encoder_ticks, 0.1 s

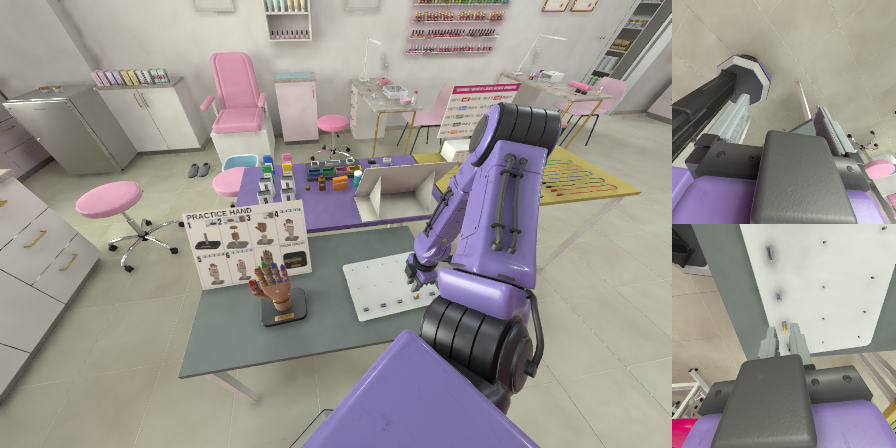R joints 150 46 -47 121 -24 -8 -95, 231 -515 112, 0 1 -100, 88 -48 0, 19. L joints 123 113 79 132 34 148 -122, 299 439 370, 0 0 -100, 99 12 0, 94. Torso joints 842. Head -42 45. Camera 111 -55 800, 53 -47 -71, -67 -74 0
3754,2567,1516,3427,1774,1955,969,19,3445,3330,2948,3550,2435,3735,659,94,842,1570,2560

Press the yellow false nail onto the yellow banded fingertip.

3732,2628,1504,3378,1749,1970,945,19,3445,3330,2947,3549,2434,3735,659,94,842,1571,2560
